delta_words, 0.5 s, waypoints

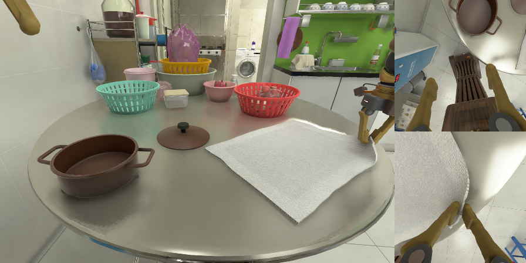R 486 240 467, -2 100 1, 98 2 -20, 4. L -212 -17 177, 0 100 0, 76 0 65, 100. Camera 1020, 0 43 90, 100 -1 0

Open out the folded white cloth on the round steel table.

R left 98 up 128 near 63 ccw 32 tipright 1 close 3 L right 0 tipaway 0
